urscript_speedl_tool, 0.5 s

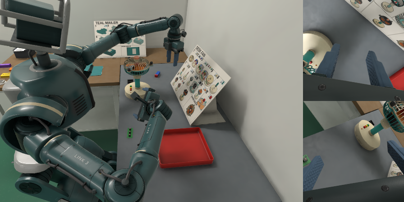R -44 507 681, -39 43 81, 33 -76 56, 110. L 115 443 965, -1 100 1, 56 1 -83, 46. Base. Camera 673, 1 59 81, 100 -1 0

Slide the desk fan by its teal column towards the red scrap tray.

speedl(in_tool([0.024, 0.084, 0.183, -0.78, 0.31, 1.05]), a=5) # right
rq_move(0) # right
speedl(in_tool([0.000, 0.000, 0.000, 0.00, 0.00, 0.00]), a=5) # left
rq_move(148) # left
set_base([0.000, 0.000, 0.000])
